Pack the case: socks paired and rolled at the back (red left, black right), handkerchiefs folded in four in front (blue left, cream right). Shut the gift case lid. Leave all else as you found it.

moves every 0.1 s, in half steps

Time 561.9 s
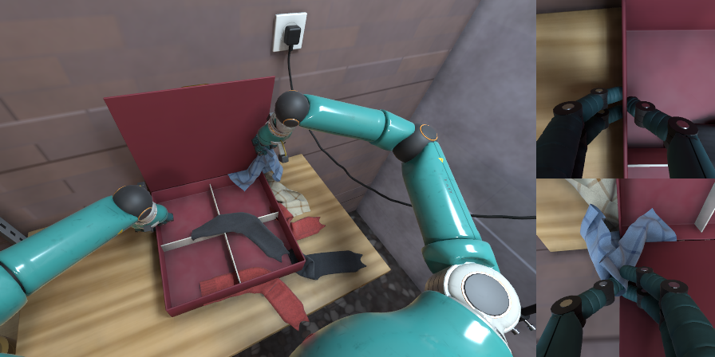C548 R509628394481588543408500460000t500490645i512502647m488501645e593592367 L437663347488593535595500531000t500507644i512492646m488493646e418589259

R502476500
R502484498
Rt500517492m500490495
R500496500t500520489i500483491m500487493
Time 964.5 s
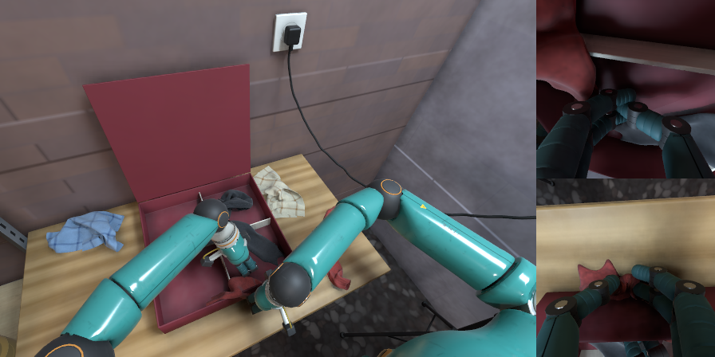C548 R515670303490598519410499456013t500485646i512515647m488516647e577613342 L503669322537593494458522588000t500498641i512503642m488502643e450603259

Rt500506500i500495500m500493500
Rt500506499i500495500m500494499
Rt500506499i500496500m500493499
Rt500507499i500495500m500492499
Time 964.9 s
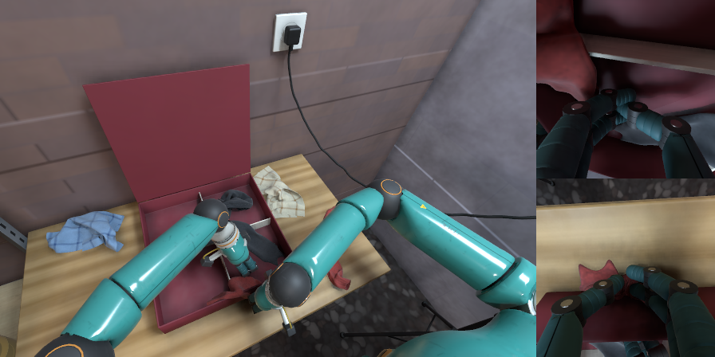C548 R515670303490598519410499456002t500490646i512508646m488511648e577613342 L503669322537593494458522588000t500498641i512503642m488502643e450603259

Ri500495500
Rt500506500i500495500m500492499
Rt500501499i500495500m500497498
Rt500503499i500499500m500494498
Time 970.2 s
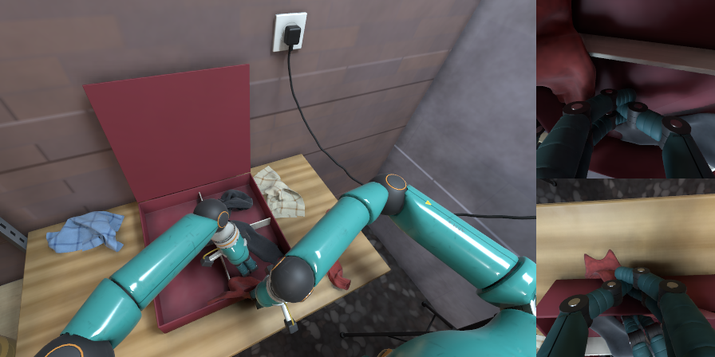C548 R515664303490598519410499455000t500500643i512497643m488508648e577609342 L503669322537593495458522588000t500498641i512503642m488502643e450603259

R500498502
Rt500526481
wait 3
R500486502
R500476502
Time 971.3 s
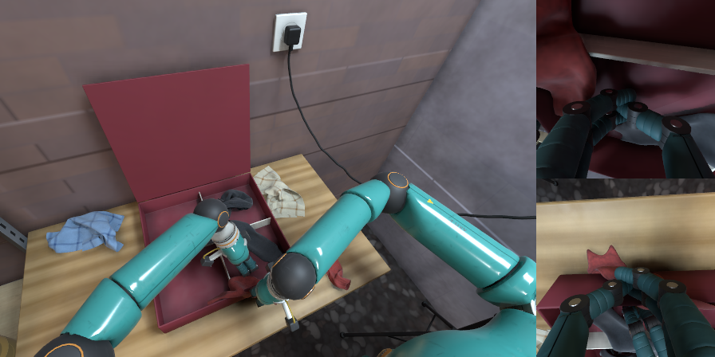C548 R515661303490598519410499455000t500501643i512497643m488508648e577607342 L503669322537593495458522588000t500498641i512503642m488502643e450603259

R500482500 L496520500
R500472500
R500478500 L496522500
Rt500521484
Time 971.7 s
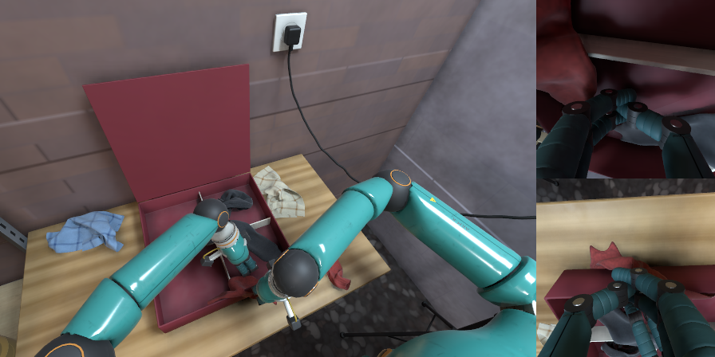C548 R516657303490598519410499455000t500508639i512493641m488495642e577605342 L503670322537593495458522588000t500497641i512503641m488502643e450603259

Rt500518486i500485491m500481488 Li500517491
Rt500517487m500484490
Rt500486507i500511506m500509505
Ri500510505
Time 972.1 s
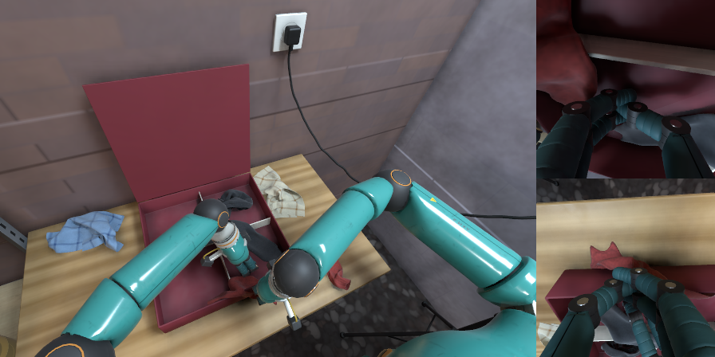C548 R516657303490598519410499455000t500507640i512496644m488497644e577605342 L503670322537593495458522588000t500497641i512503641m488502643e450603259

R496504502
hold
hold
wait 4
R498490502 L496522500
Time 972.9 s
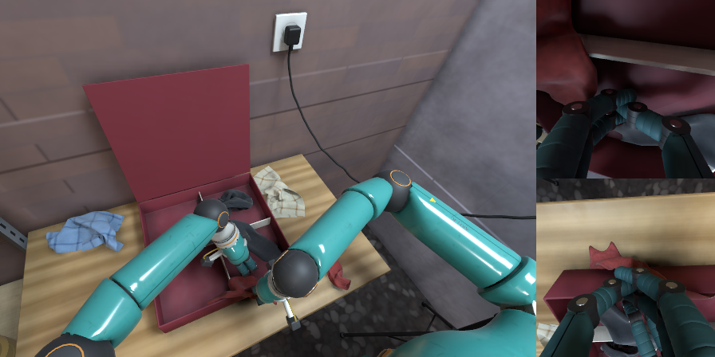C548 R515658303490598519410499455000t500506640i512497644m488498645e577605342 L503670322537593495458522588000t500497641i512503641m488502643e450603259

R498482502 L498526500
R498486502
hold
hold
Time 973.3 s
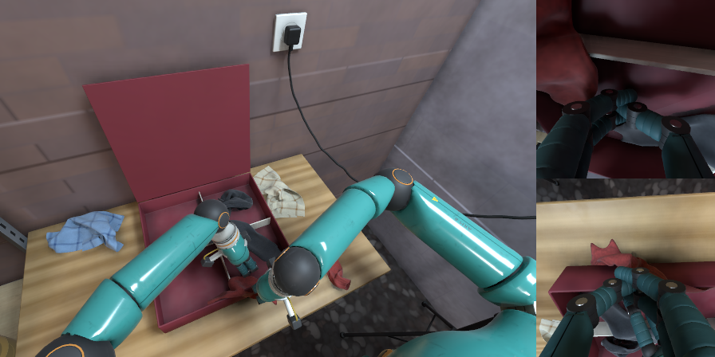C548 R515655303490598519410499455000t500506640i512497644m488498645e577604342 L503670322537593495458521588000t500497641i512504640m488502643e450603259

L496524500
hold
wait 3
R512510506496500502500i500508503 L496516500
R528520509492498502500 L496506500
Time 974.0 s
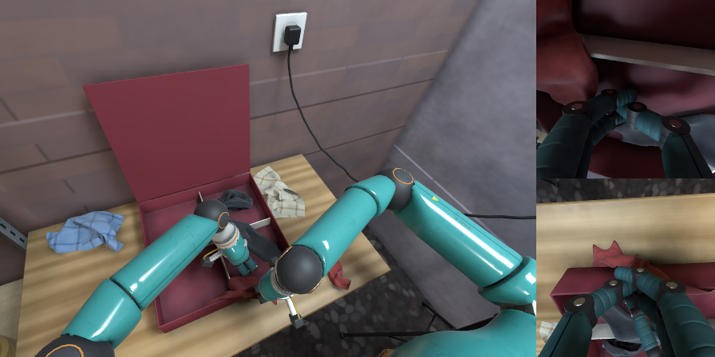C548 R517656303489598517410498455000t500506640i512497644m488497644e578605343 L503670322537593495458521588000t500497641i512504641m488502643e450603259

R534524511490498502500t500481506i500515503m500514503 L496498500i500516492
R532524511490498502500t500487506i500509503m500508503 L498492500
R530532515t500480506i500517503m500516503 Lm500518489
R526538517t500473506i500525504m500521503 L500496500i500516491m500519489
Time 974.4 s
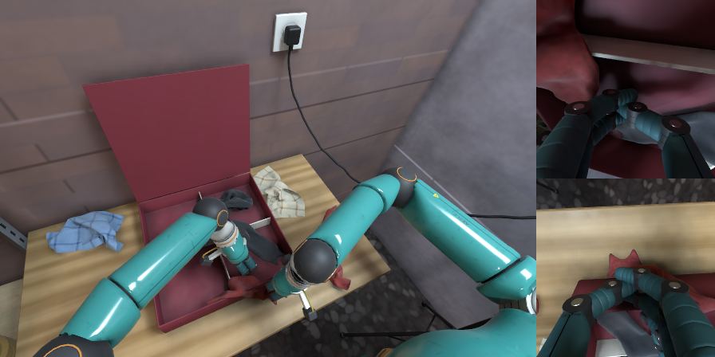C548 R524663306488599512411494454000t500506638i512497641m488497642e586610349 L503668322537593494459522588000t500497641i512505642m488502643e450603259

R516528510t500472506 Lt500486490i500510495m500513493
R506510504t500474508m500523505 Lt500486491i500509495
R500502500t500473509i500525507m500525507 Lt500487492i500508496m500511494
Rm500519505 Lt500486491i500509495m500512493
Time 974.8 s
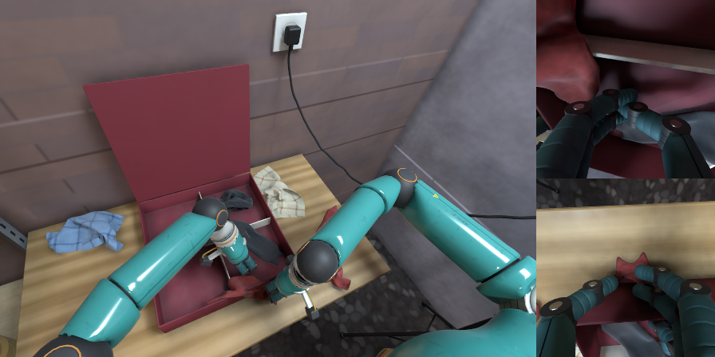C548 R525665307488599512411494454022t500480645i512520646m488518646e588612350 L503668322537593494459522588000t500498642i512504642m488502644e450603258

Ri500505501 Lt500488493i500507497m500510495
Lt500489494i500506497m500509496
R500498500m500501500 Lt500490494m500508496
Lt500495497i500502499m500504498
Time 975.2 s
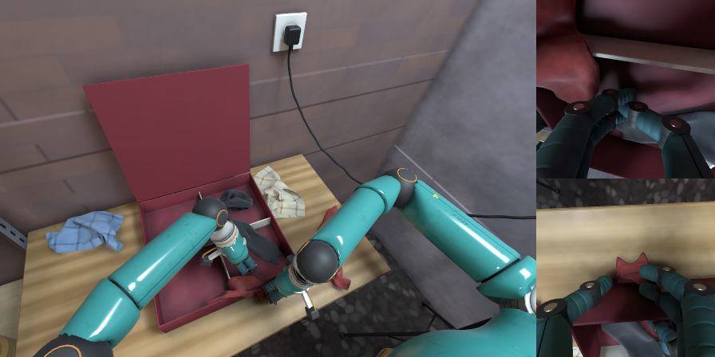C548 R525665307488599512411494454029t500477645i512523646m488523647e588612350 L503668322537593494459522588000t500498642i512504643m488501644e450603258

Lt500496498i500501499m500503498
Lt500494497i500502499m500505498
Lt500492495i500505497m500507496
Lt500492496i500505498
Lt500493496i500504498m500507497
Lt500491495i500506497m500508496
R500500498 Lt500493496i500504498m500506497
Lt500495497i500503498m500505497
Lt500494497
Lt500493496i500504498m500506497
Lt500490495i500507497m500509496
hold
Lt500494496i500504498m500506497
Lt500503502i500496502m500499501
hold
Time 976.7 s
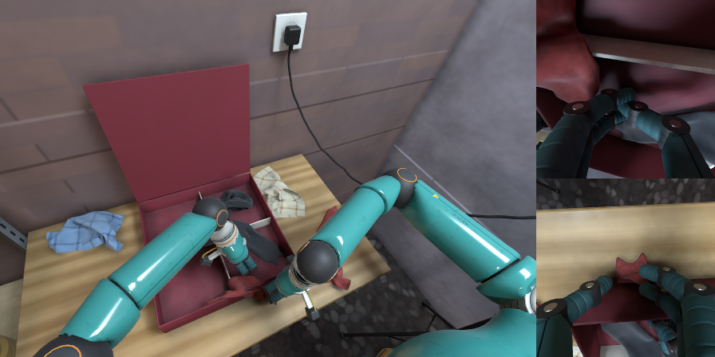C548 R525665307488599512411494454029t500477645i512523647m488523647e588612350 L503668322537593494459522588000t500499643i512502644m488500645e450603258

Lt500499499i500499500m500502499
Lt500506502i500495502m500497501
hold
Lt500496498i500502499m500505498
Lt500493496i500504498m500507496
Lt500494497m500506497
Lt500496498i500502499m500504498
Lt500494497i500503498m500505497
Lt500495498i500503499
Lt500495497
hold
Lt500498499i500501500m500503499
Lt500495498i500503499m500505498
hold
Lt500501501i500498501m500501500
Lt500507503i500494503m500496502
R500502500500500502500 Li500494502
R502508502498500504500 Lm500497501
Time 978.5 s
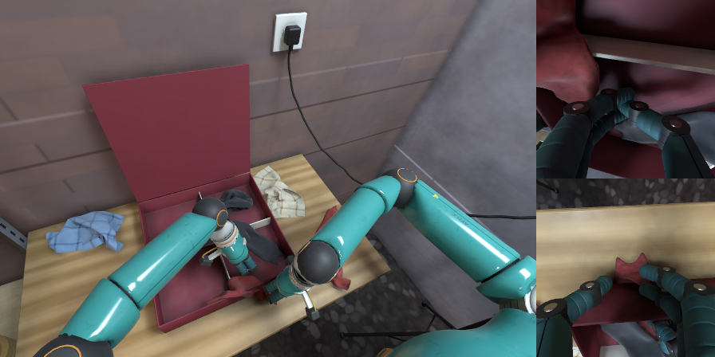C548 R525665307487599512411494454029t500477645i512523647m488523647e588612350 L503668322537593494459522588000t500499643i512501645m488499646e450603258

R504514502498500506500
R502518500498500506500 Lt500504501i500496501m500499500
R500518502498500506500 Lt500501500i500498501m500501499
R500518502 Lt500497498i500502499m500504497
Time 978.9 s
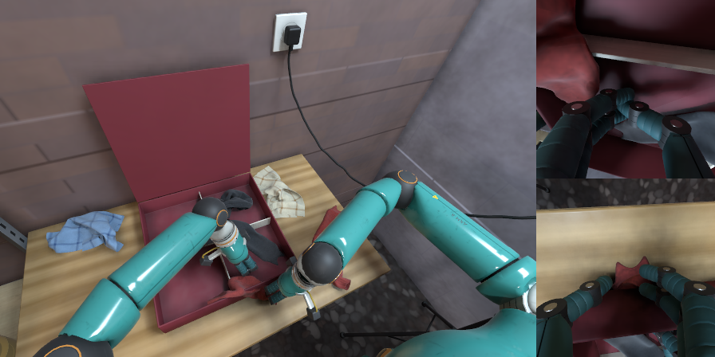C548 R526669307483598510412489455029t500477645i512523647m488523647e591615352 L503668322537593494459522588000t500499642i512502644m488499645e450603258

R502516500 Lt500491495i500506497m500509495
Lt500489494i500508496m500510495
R500502500 Lt500488493i500508496m500511495
Rt500499501 Lt500491495i500506497m500508496
Lt500493496i500504498m500506497
Rm500501500 Lt500494497
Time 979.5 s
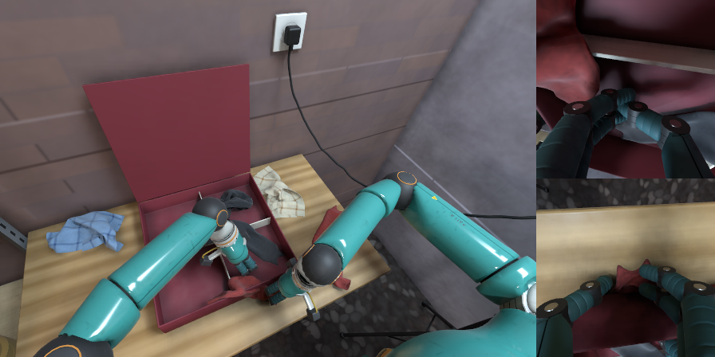C548 R526670307483598510412489455029t500477646i512523647m488523647e591617352 L503668322537593494459522588000t500498642i512502643m488500645e450603258

R500502500t500500501m500501500
R498506500t500505499i500496499m500496499 Lt500494497i500503499
R498508500t500511497i500491498m500491498 Lt500495497m500505498
R496508498t500521492i500484495m500483495 Lt500496498i500502499m500504498
R494506496498498500500t500522490i500482494m500482494 Lt500498499i500501500m500503499
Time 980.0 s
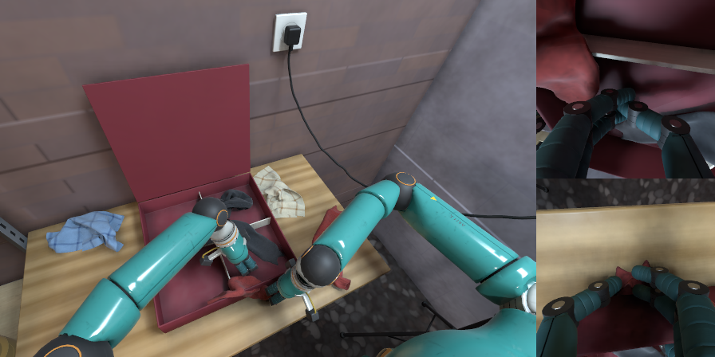C548 R525671307483598510412489454003t500492641i512511643m488512644e591617352 L503668322537593494459522588000t500498642i512502644m488500645e450603258

R494502498t500522488i500481492m500480492 Lm500503499
R494500498500500500500t500518490i500483493m500482492 Lt500499499i500499500m500502499
R494498498 Lt500502501i500498501m500500499
R494498498t500513493i500487495m500489496 Lt500501500i500499500m500501499
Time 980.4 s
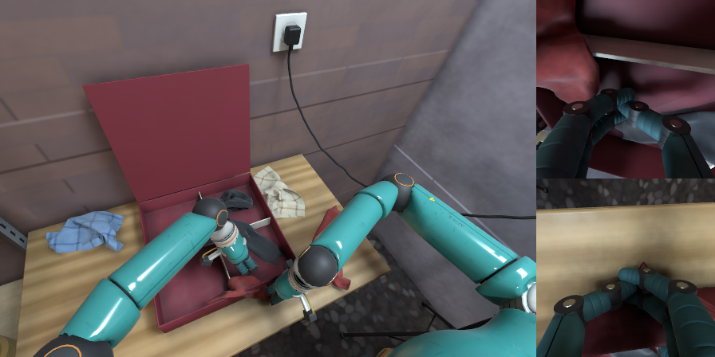C548 R524671306483598509412489454000t500503636i512501640m488500639e590617351 L503668322537593494459522588000t500499643i512502644m488500645e450603258

Rt500513493m500490496 Lt500494497i500504498m500506497
Rt500512494m500490496 Lt500492495i500506497m500508496
Rt500513493i500488495m500489495 Lt500491495i500506497m500509496
Rt500515491i500486494m500487494 Lt500493496i500505498m500507497
Rt500515490i500486493m500486493 Li500504498
R500502500t500516489i500485492m500485493 Lt500495498i500503499m500505498
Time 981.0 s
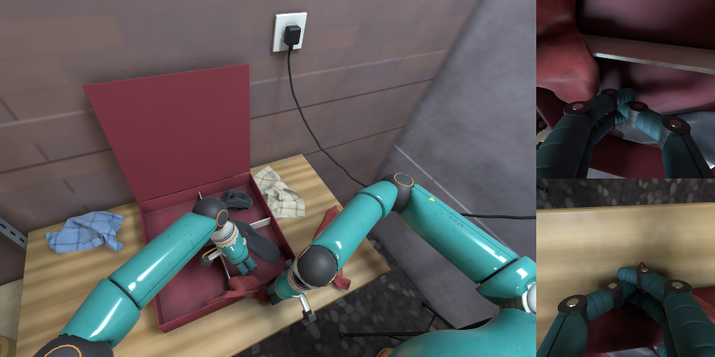C548 R524671306483598509412489454000t500503638i512499642m488499641e589617351 L503668322537593494459522588000t500498642i512502644m488500645e450603258

Rt500517488m500485492 Lt500496498i500502499m500504498
Lt500497499i500501500m500503499
Ri500485491 Lt500501501i500498501m500500499
Lm500499500
Lt500505502i500495502m500498501
Lt500503501i500497501m500500501
Lt500502501i500498501m500501500
Lt500501500m500501499
Lt500502501m500500499
Lt500501500m500501499
Lt500495498i500503499m500505498
Lt500494497i500504498m500506497
Lt500496498i500503499m500505498
Lt500502501i500498501m500501500
hold
Lt500502501i500497501m500499500
Lt500503501i500496501m500499500
Lt500502501i500497501
Lt500497498i500502499m500504498
